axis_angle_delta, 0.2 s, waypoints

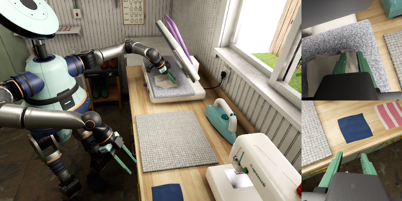R 659 -94 1033, 55 19 -82, 31 -95 -1, 40. L 477 520 1057, 40 47 -79, 62 -77 -15, 24. Camera 988 -422 1662, -48 66 -58, 80 59 1

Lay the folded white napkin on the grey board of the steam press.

right position: 0.0 0.0 0.0
left position: 0.2 0.1 -0.4; rotation: -0.28 -0.90 -0.33 0.2
